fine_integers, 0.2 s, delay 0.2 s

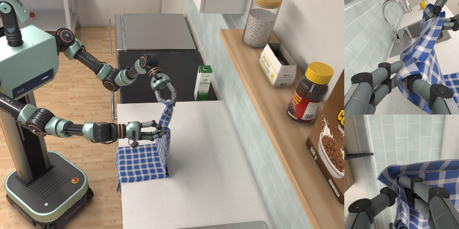R 812 104 1204, 68 73 -6, -4 -4 -100, 0, tips 0 -7 146, 12 4 148, -12 5 147. L 743 258 1209, 86 -39 -34, -52 -69 -51, 0, tips 0 6 146, 12 -6 147, -12 -5 148. Camera 1348 -702 2194, -38 62 -68, 80 59 9
81165,10395,120355,-15448,6059,-5792,0,0,-688,14596,1152,402,14753,-1152,478,14672,74349,25790,120929,-21996,12010,-17445,0,0,564,14641,1152,-599,14732,-1151,-508,14789

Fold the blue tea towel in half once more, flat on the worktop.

82147,11726,122158,-15114,6369,-6140,0,0,1248,13560,1152,-1232,13895,-1151,-881,13936,77140,28026,122747,-22493,11317,-17559,44,0,-1411,13608,1152,1042,14002,-1151,1150,14019
